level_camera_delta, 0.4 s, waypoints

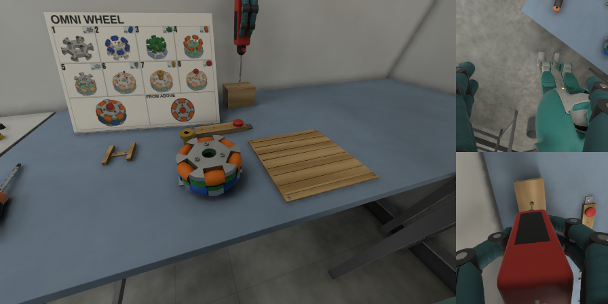R 44 18 578, -1 100 1, 21 1 -98, 35, tips 0 -25 144, 12 26 147, -12 28 147. L -348 -204 -78, 0 100 0, 70 0 71, 126, tips 0 75 145, 12 -74 147, -12 -74 147. Base. Head -46 41. Camera 248, 0 65 76, 100 0 0

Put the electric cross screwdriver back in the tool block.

R498522500499500499485t500533486i500472490m500471490 L500500500 B500500500 E500500
